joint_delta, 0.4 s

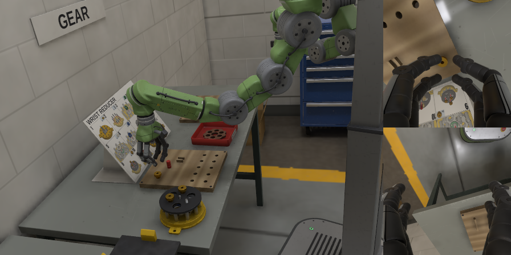R joints 31 -37 92 63 106 164 -15, 377 -371 144, 0 0 -100, 0 100 0, 126, tips 18 -74 147, 18 74 147, -18 74 147, -18 -74 147. L joints 37 29 17 69 115 154 -22, 495 515 93, 0 0 -100, 17 99 0, 16, tips 18 16 146, 18 -16 147, -18 -17 147, -18 16 147. Torso joints 769. Base. Camera -330 1333 761, 55 -71 -44, -82 -56 -14

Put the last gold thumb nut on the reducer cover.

R501498501501500500499500 L476547373517619358819501i500499499m500500500r500500500 B500500500
